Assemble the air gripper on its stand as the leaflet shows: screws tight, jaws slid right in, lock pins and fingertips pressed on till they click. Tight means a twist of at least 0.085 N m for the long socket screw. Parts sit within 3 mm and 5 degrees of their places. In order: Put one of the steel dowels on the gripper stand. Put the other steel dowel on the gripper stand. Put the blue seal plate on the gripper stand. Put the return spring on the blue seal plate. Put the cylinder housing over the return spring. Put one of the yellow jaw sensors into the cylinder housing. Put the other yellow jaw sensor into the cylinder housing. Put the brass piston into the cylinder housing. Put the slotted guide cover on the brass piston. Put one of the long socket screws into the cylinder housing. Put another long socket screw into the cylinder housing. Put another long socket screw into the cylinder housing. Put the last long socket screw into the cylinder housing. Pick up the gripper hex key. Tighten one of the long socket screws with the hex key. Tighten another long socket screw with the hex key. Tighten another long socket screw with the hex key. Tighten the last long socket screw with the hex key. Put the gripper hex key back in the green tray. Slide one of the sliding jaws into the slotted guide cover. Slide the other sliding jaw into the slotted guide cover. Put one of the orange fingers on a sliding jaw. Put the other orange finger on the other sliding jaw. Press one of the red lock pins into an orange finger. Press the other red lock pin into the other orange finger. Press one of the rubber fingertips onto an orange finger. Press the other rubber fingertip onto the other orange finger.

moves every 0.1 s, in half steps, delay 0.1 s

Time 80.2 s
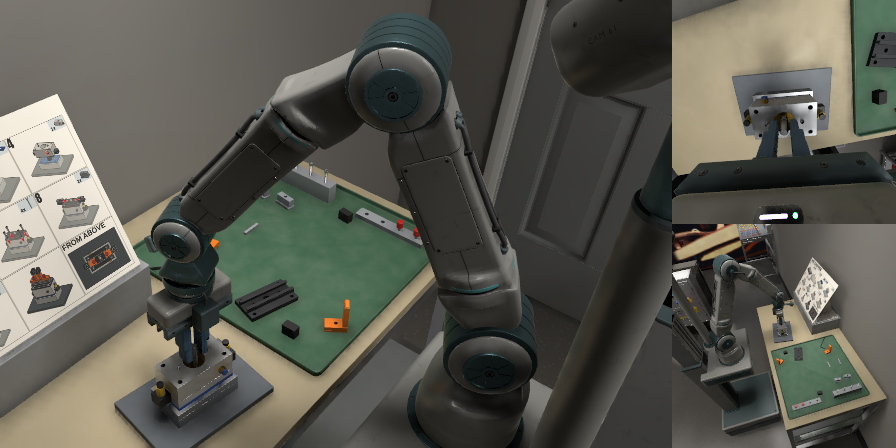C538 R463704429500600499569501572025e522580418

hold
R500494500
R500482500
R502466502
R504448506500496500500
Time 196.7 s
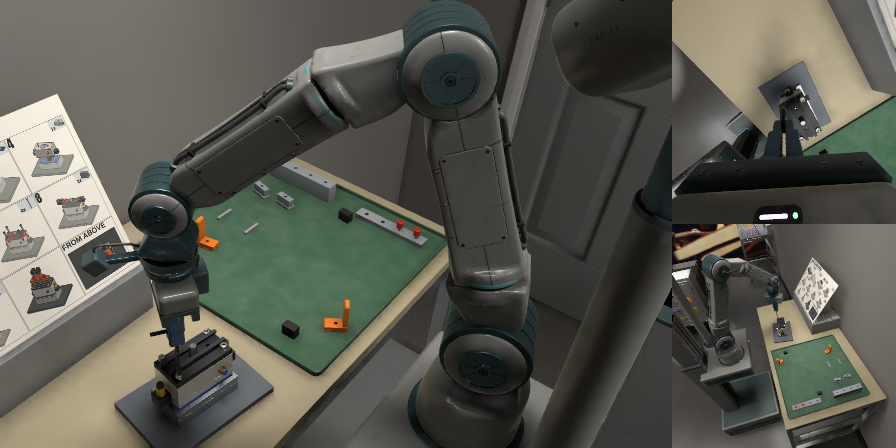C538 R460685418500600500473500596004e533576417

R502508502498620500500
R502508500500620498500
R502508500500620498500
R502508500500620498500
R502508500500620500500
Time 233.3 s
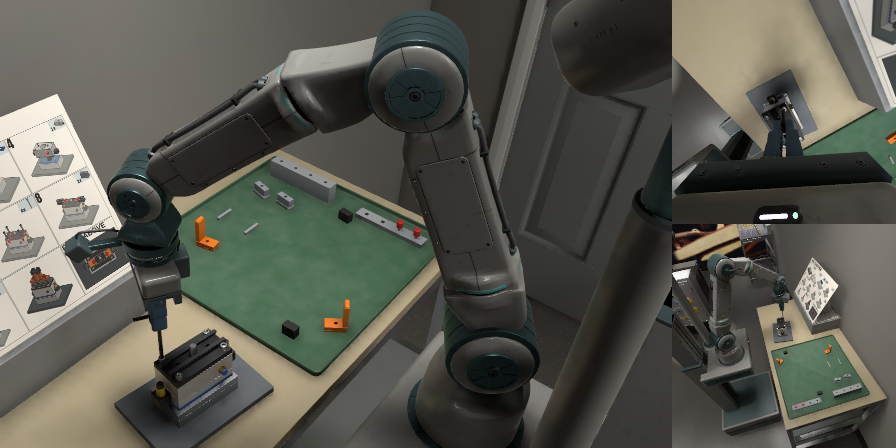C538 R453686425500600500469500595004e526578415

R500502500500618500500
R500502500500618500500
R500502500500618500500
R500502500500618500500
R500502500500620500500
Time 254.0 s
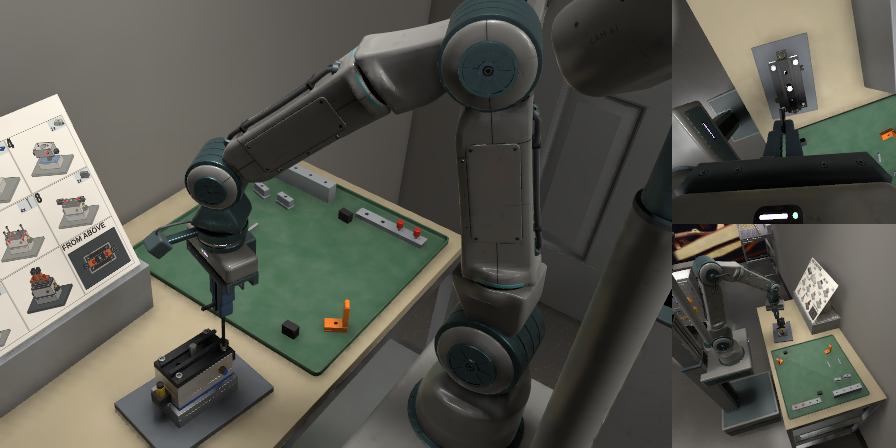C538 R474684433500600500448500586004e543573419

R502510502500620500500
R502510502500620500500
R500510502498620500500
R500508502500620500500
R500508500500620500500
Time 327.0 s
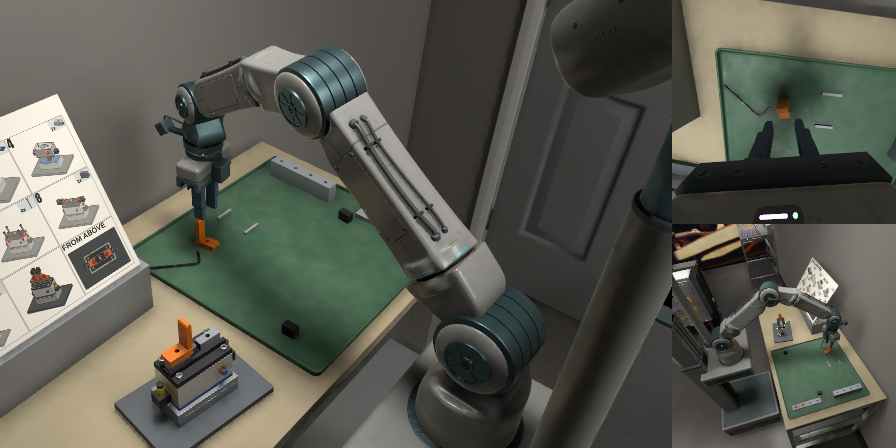C538 R454710521500600500540500591030e503610460

R500534500
R500534500
R500534500
R502532500
R500530500
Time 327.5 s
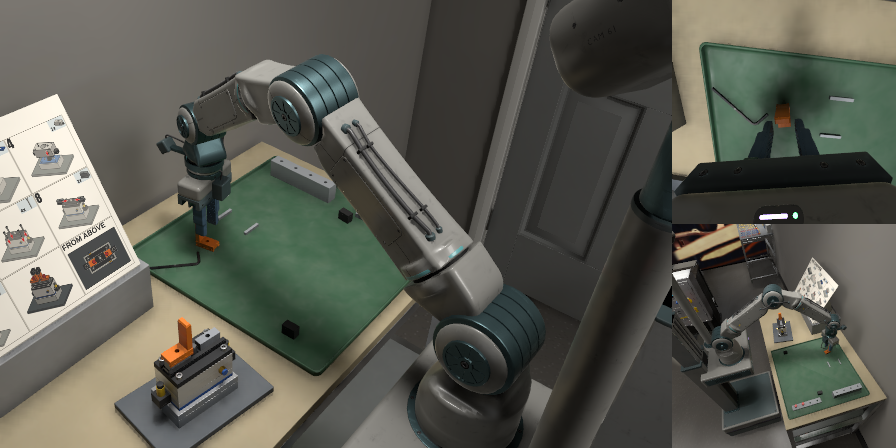C538 R455720521500600500540500591030e501614462

R500532500
R498532500
R500528500
R500522498
R500512500
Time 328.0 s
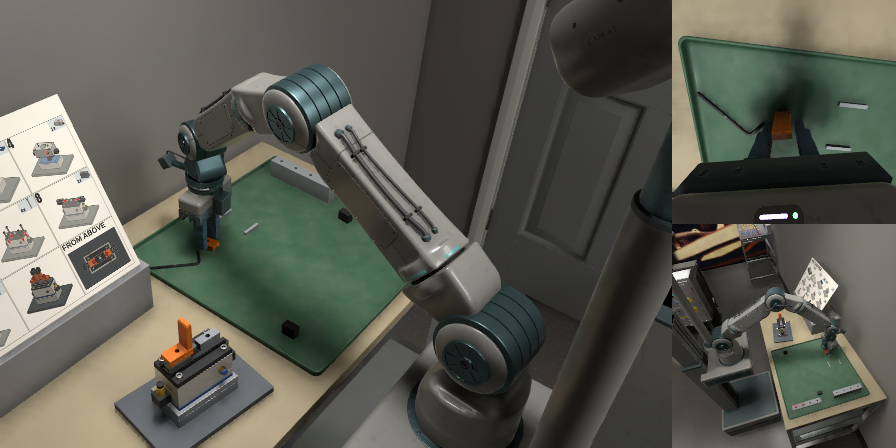C538 R455728521500600500540500591030e499618464

hold
R500500500
R500500500500500500470
hold
hold
hold
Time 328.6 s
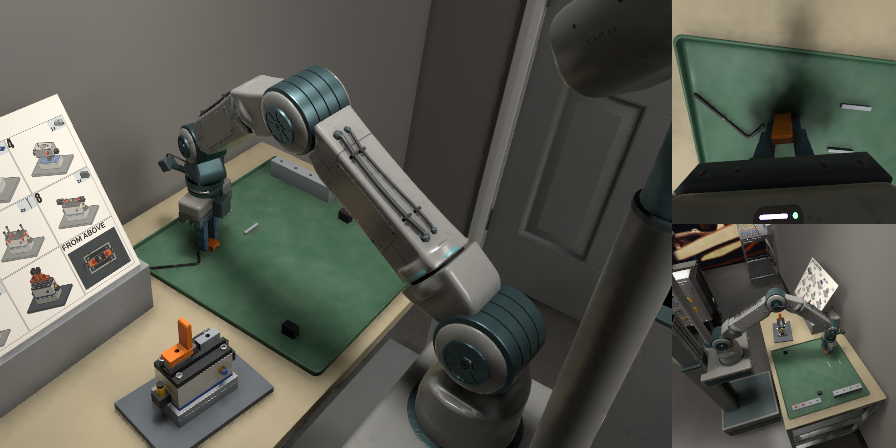C538 R454729521500600500540500592021e499619464

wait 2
R500480498
R503458492502496500500
R516436469502486500500
R532426442500474500500
R544426415498464500500
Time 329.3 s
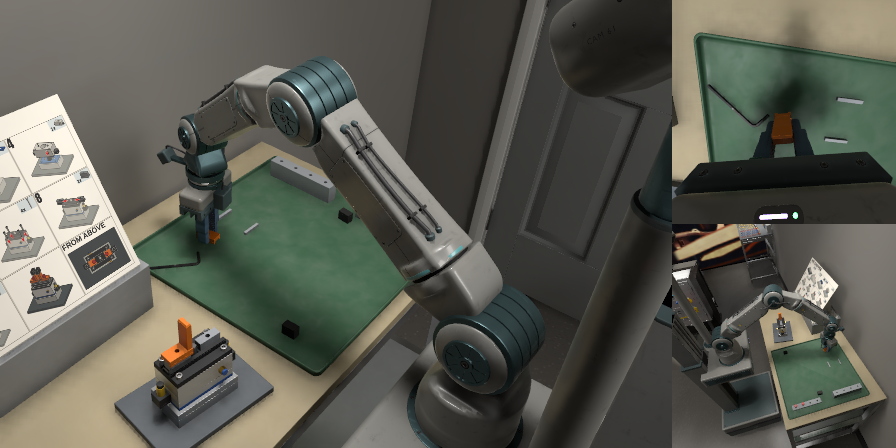C538 R456721518500600501536499593021e502612461

R549436397498458498500
R546446393500456498500
R540448393498456500500
R534446392498454500500
R524442387498454498500
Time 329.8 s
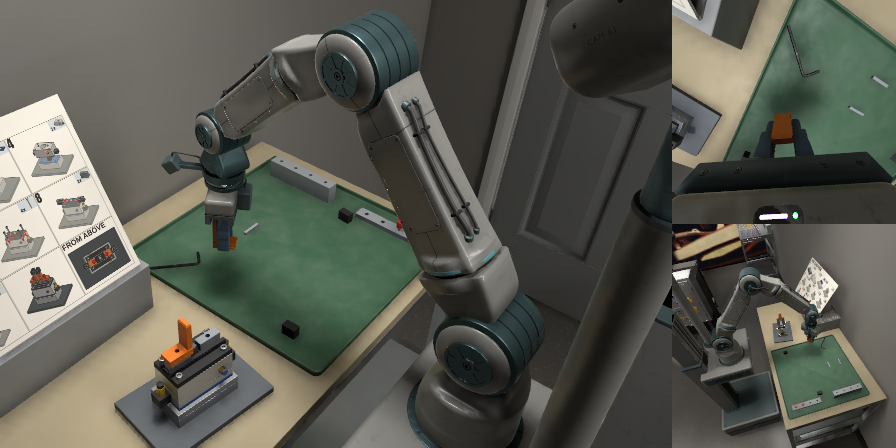C538 R468704492499600501499499600021e517589444

R514442383500454498500
R506444384500452498500
R498446384498452498500
R488446383498454500500
R486446383498456500500
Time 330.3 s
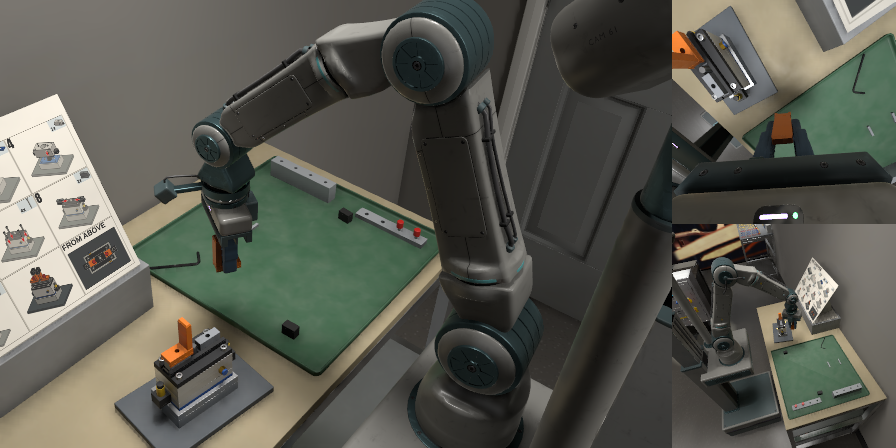C538 R471689461500600501456499590021e533577427

R488450391498458500500
R488482415500466500500
R490516441500476500500
R492538471498486498500
R497544492
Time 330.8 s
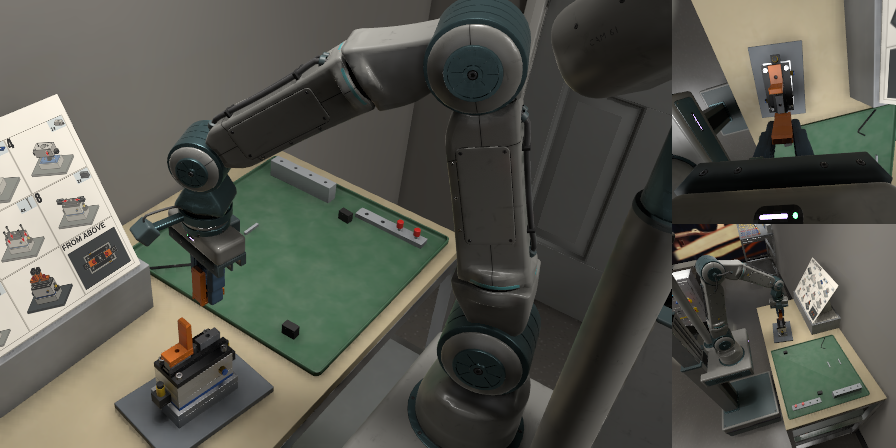C538 R468682435500600501429499570021e540574419

R498548500
R500546500
R502540500
R500532500
R500518500
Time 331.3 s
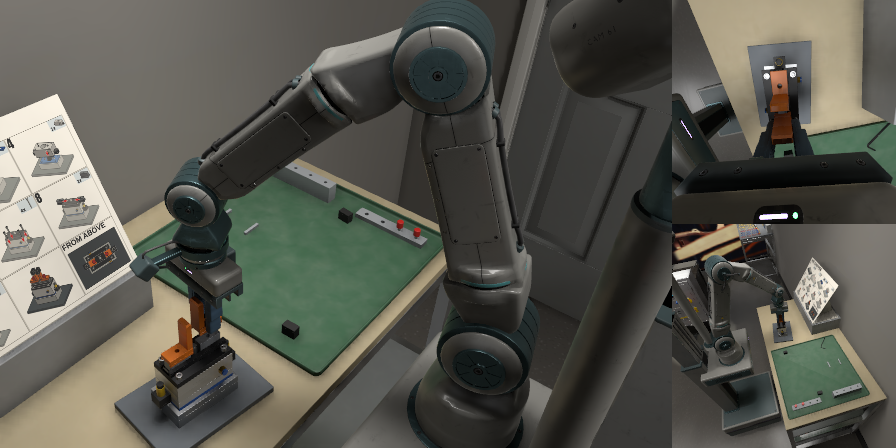C538 R468694434501600500427500568021e532577421

hold
hold
hold
hold
R502502500
R502506498
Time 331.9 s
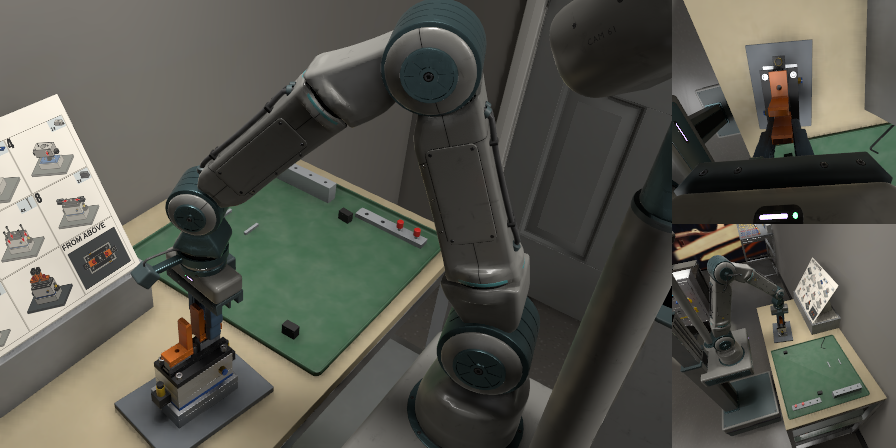C538 R468696434500600500427500568021e531577422

R502508498
R502510500500500502500
R500510500
R500510500
R500508500
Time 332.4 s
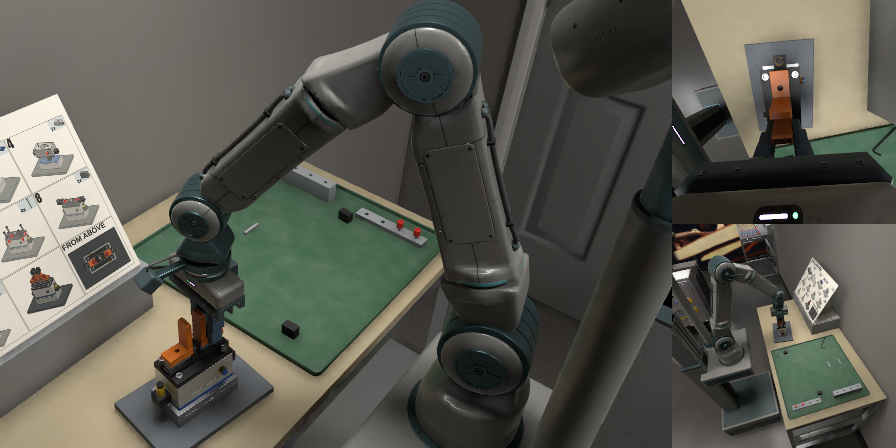C538 R468699434500600500427500568021e530578422

hold
hold
R500500500
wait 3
R500500500500500500515
R500500500500500500506
hold
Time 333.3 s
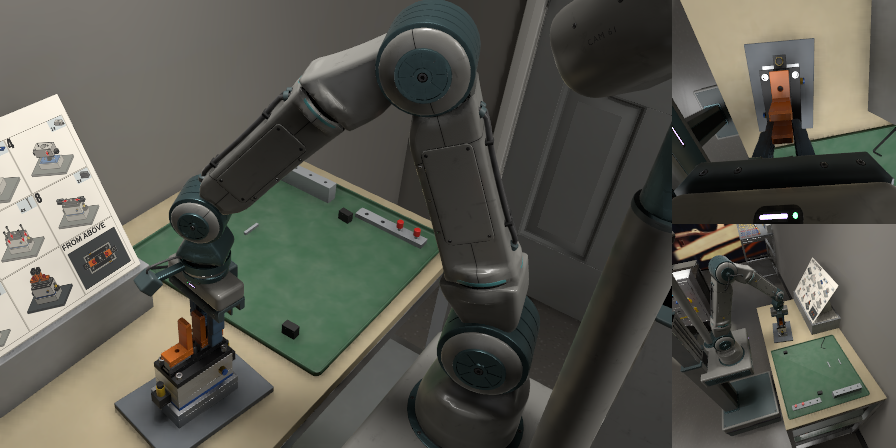C538 R468699434500600500427500568036e529578422

hold
R500494500
R502480500
R502464500
R502450498
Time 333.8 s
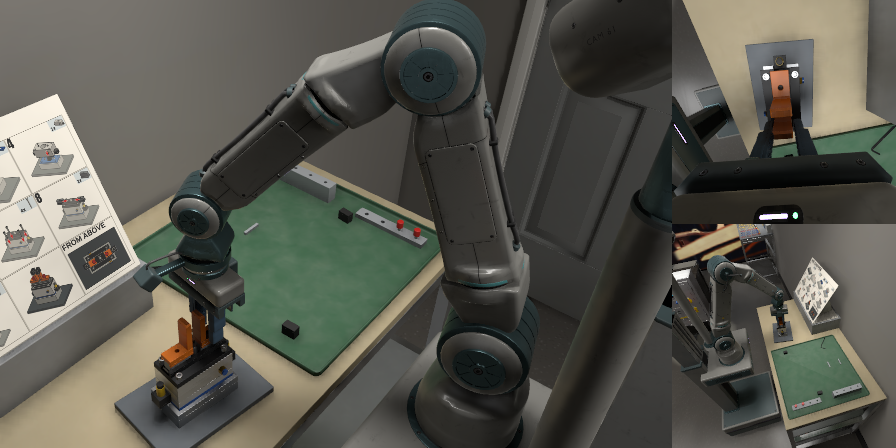C538 R468697434500600500427500568027e531577422

R502444498
R502442500
R507442511
R526446536500502500500
R546458563500504500500
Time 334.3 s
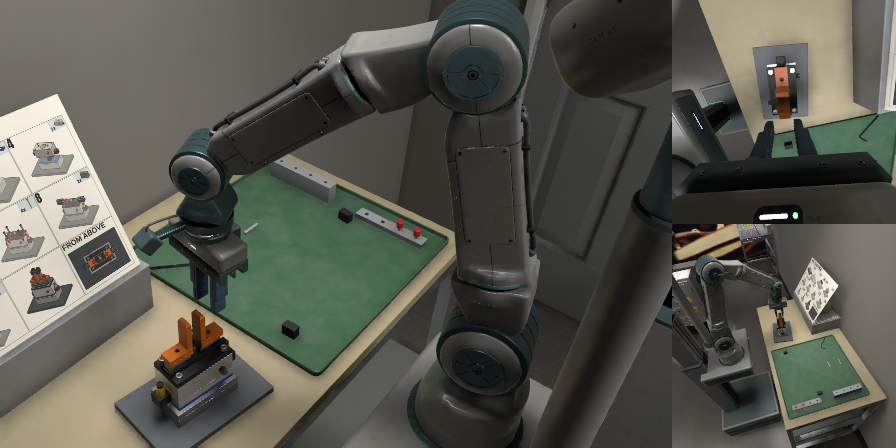C538 R470681435499600500427499568027e540574418

R564480589500506500500
R575498602500506498500
R579504604500506498500
R579502604500506500500
R579502604500506500500
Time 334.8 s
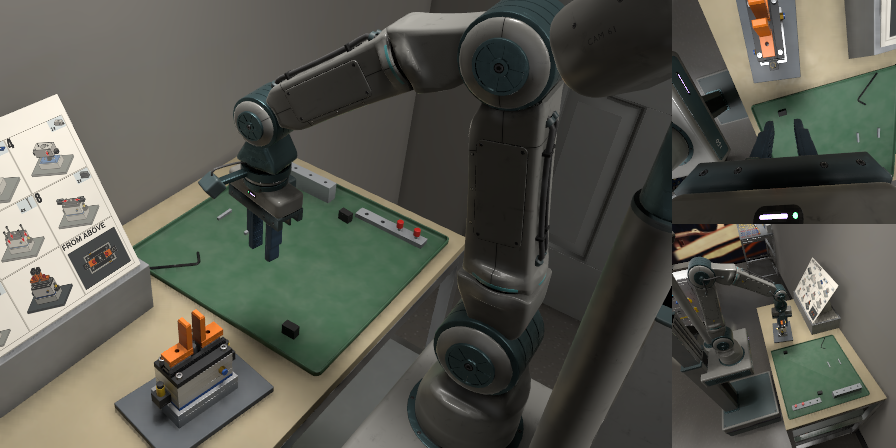C538 R488678461500600500431500572027e550572419

R579502606
R581502606502504498500
R583502604502506498500
R581502604500506500500
R581502604500506500500
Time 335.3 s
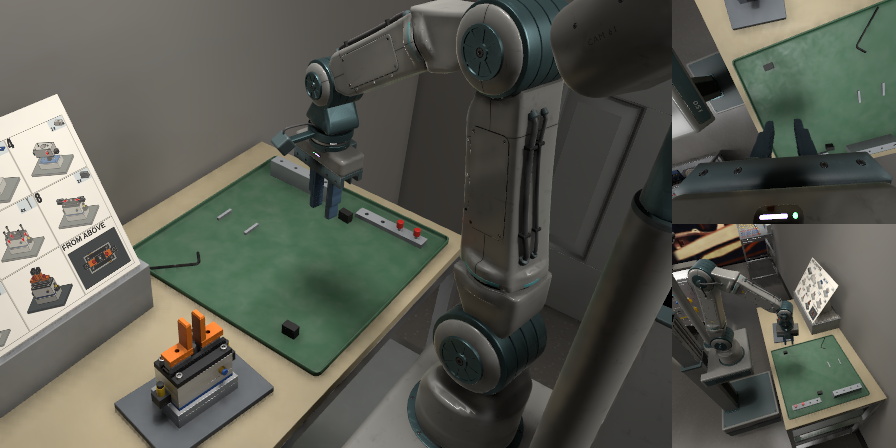C538 R510678489500600500434500576027e551573425

R581504606502506500500
R581502604502506498500
R581500604500506498500
R581500602500506500500
R581502600502506500500
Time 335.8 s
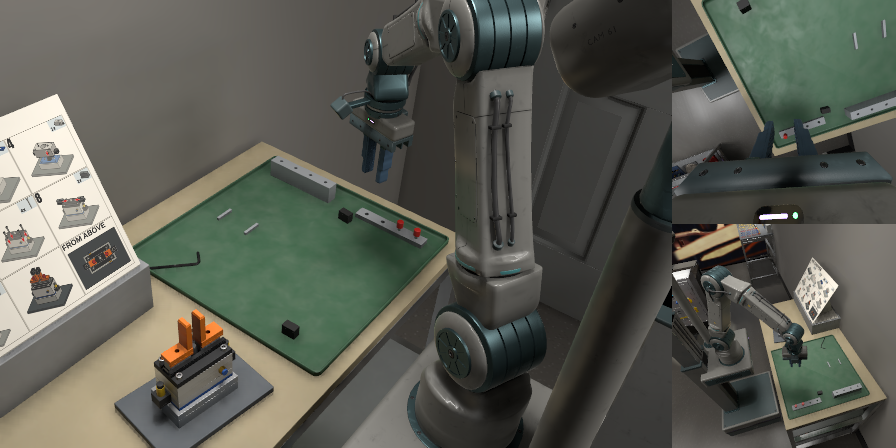C538 R532678518500600499439501579027e548577440

R578506594502506500500
R562520581
R544536561502502500500
R522554534
R507564511
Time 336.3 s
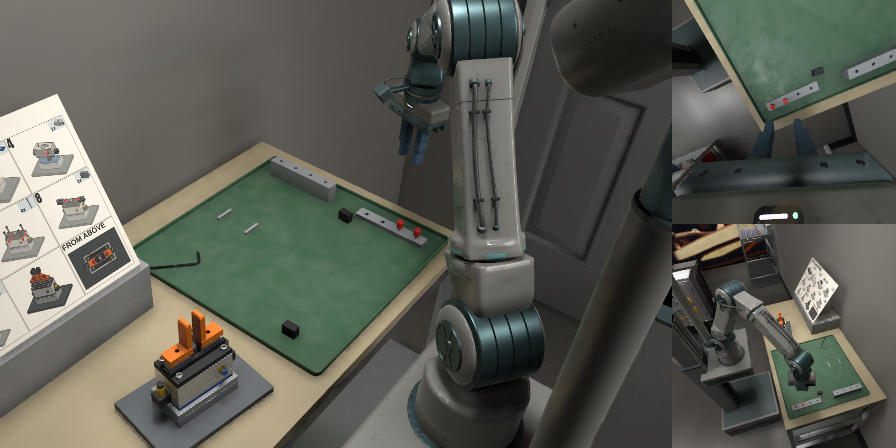C538 R549684539499600500442500581027e548585459

R500566500
R500566498
R500566498e486522527
R500566500
R498566500
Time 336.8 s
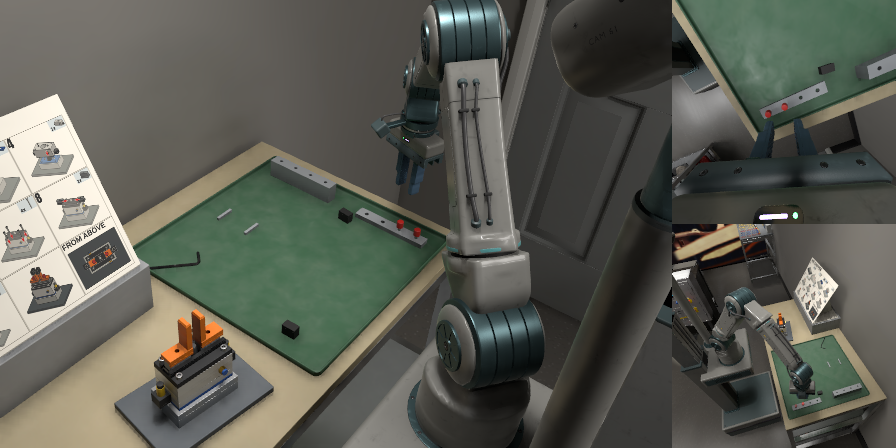C538 R550703539499600500442500581027e547591467

R500560500
R500546500
R498528500
R498512498
hold
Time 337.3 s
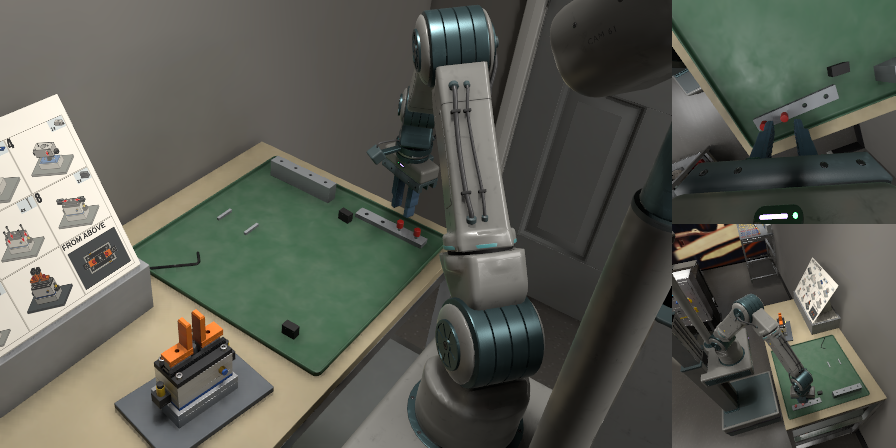C538 R549715539500600500442500581027e545597474

hold
R500512502
R498524502
R500532502
R500534500500502498500
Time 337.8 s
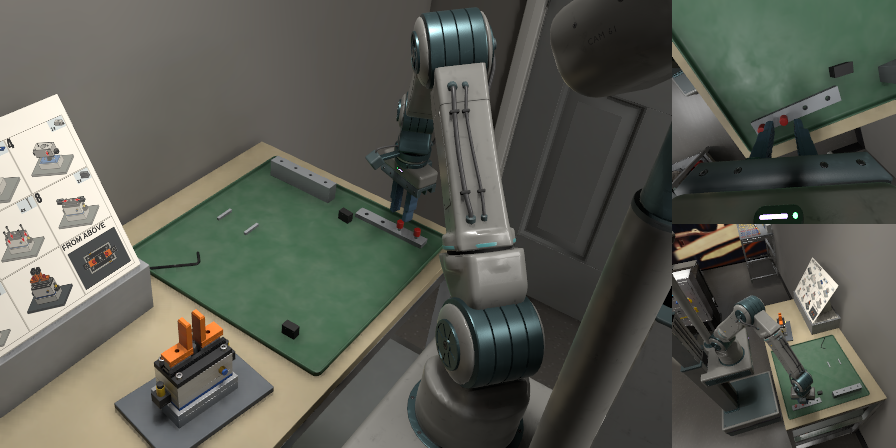C538 R549718540499600500442499581027e545598475

R500530500
R500522498500500500500
R500512498
R500502500
hold
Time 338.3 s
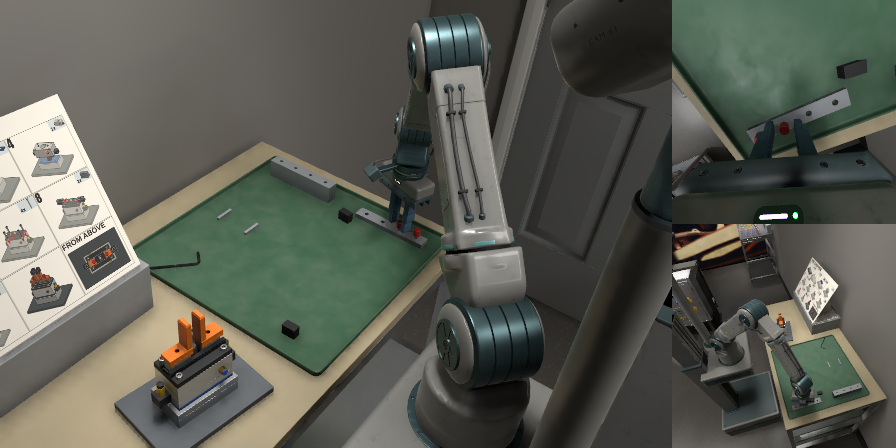C538 R549724540500600500442500582027e545602479

R500500500500500500473
hold
hold
hold
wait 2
R500482500
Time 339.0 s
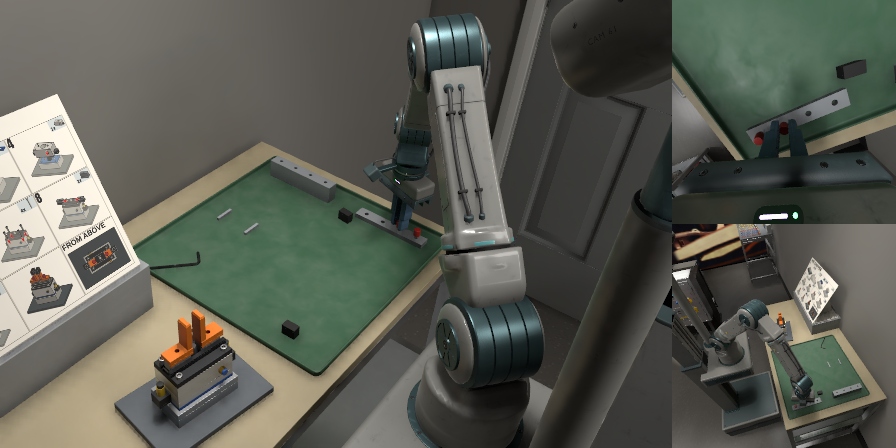C538 R549724540500600500442500582012e545602479

R498460500
R498428500
R500402500
R500382498
R500374498e504456442
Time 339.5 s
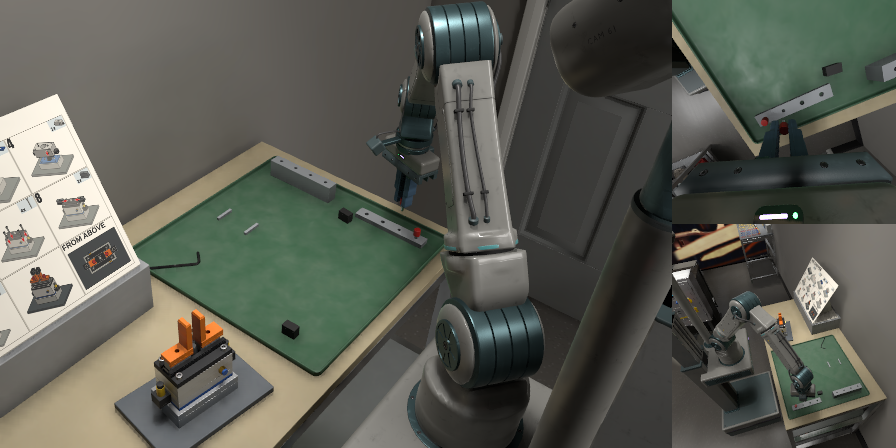C538 R549707540500600501442499582012e546595471

R502372498
R496374496
R480394473
R458424447498498500500
R435462421498496500500
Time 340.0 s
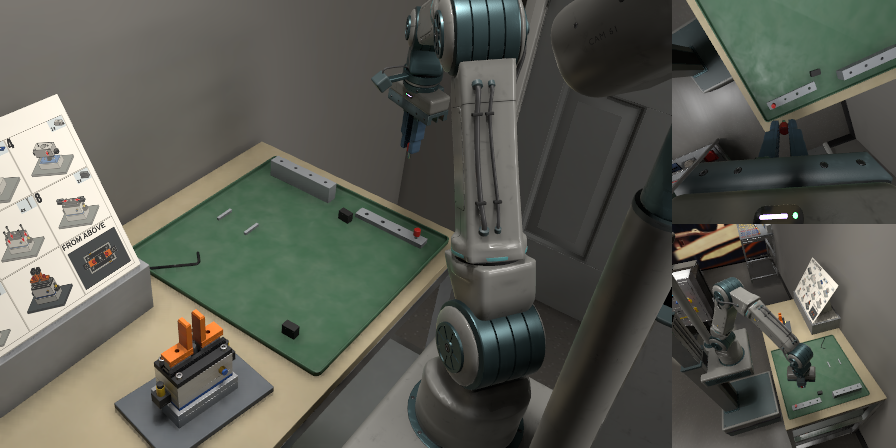C538 R546675535500600501442499582012e548584455

R425490404500494500500
R419502398500494500500
R417502396498494500500
R419502398498496500500
R421502398500496500500
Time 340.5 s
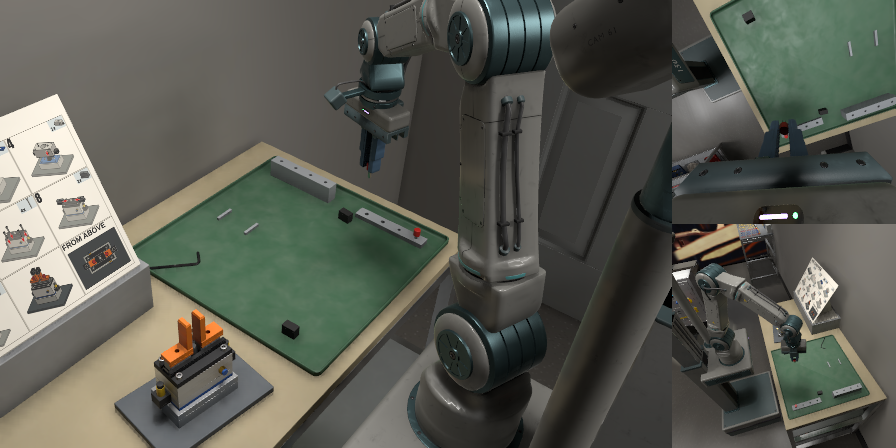C538 R525672509500600500438500579012e550575435

R423502398500494500500
R423500398
R421498400498496502500
R417496400498494502500
R417496398498494500500
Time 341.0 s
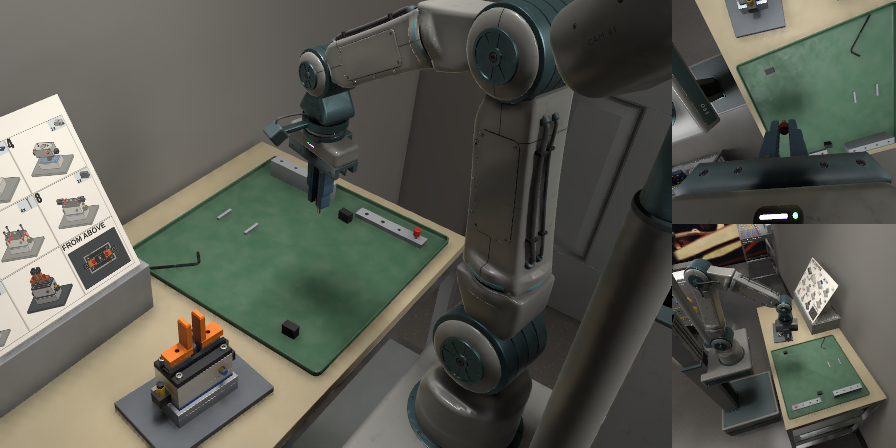C538 R504672481500600501435499576012e553572422

R419496398498496500500
R421498398500496502500
R419500398500494502500
R417500398498494500500
R417500398498496500500
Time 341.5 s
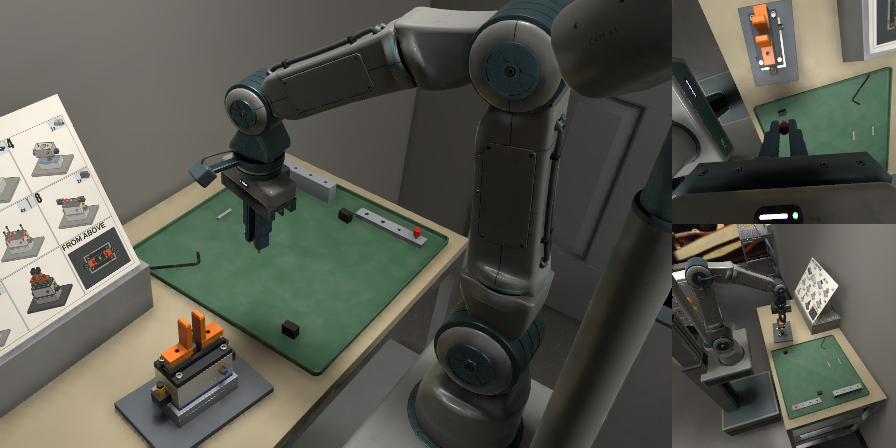C538 R481672453500600501431499573012e552572417

R419502398500496500500
R423502400500494502500
R432512415
R447526432498498500500
R469540462498498500500
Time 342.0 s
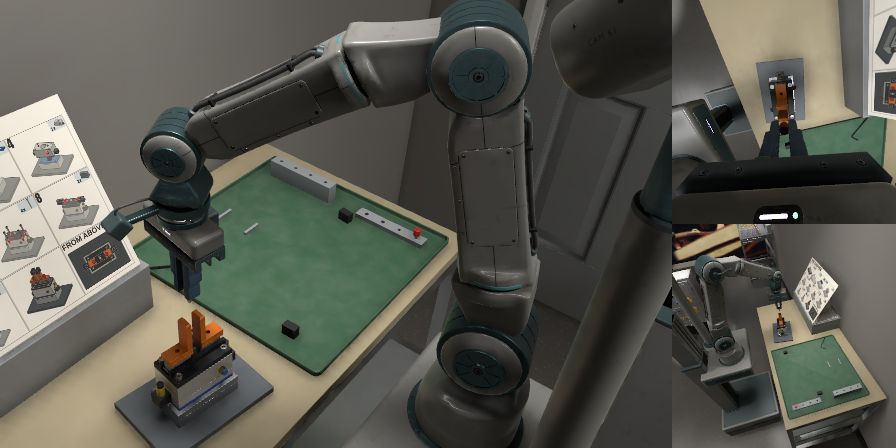C538 R461674427500600501429500570012e541574417

R487548485
R500550496
R500548498
R500540500
R500530500
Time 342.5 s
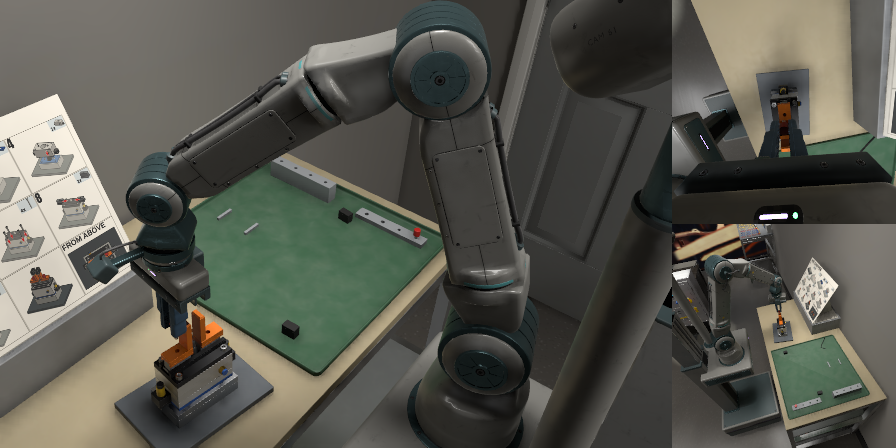C538 R458686423500600500428500569012e531577419

R500516500
R500506500
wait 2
R500502502
R500506502
R500510502
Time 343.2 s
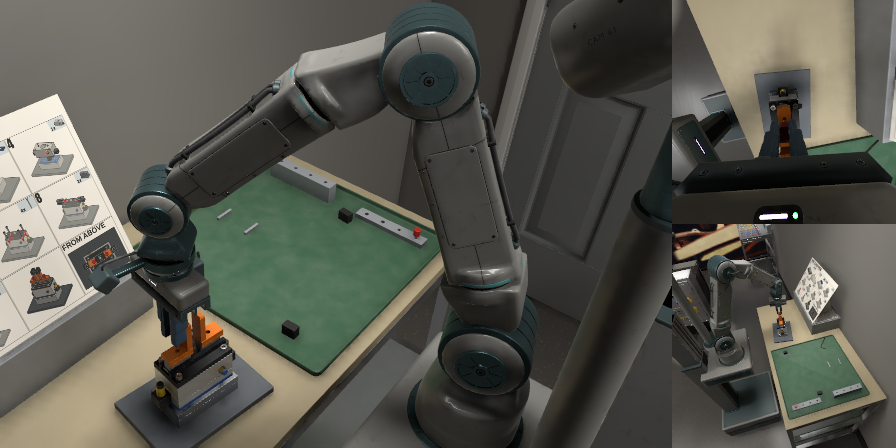C538 R458690423500600500428500569012e529578420

R502512502
R502512502
R500510502
R500510500
R500510500
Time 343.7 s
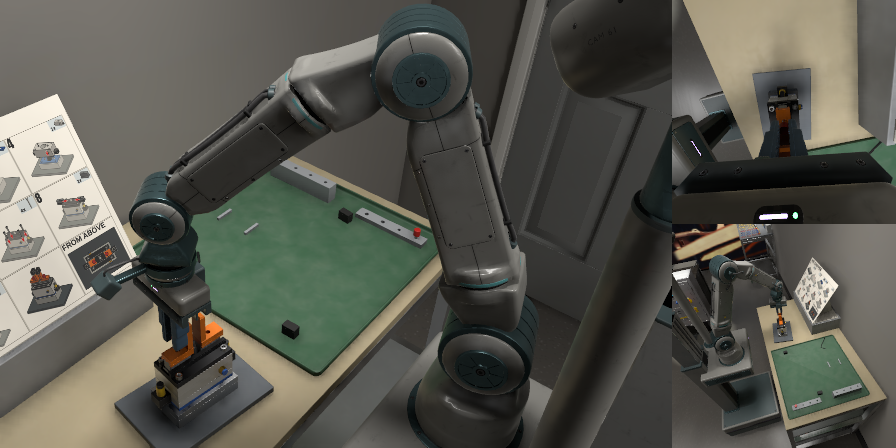C538 R458693424500600500428500569012e527579421

R500512500
R500514500
R500514500
R500512500
R500514500
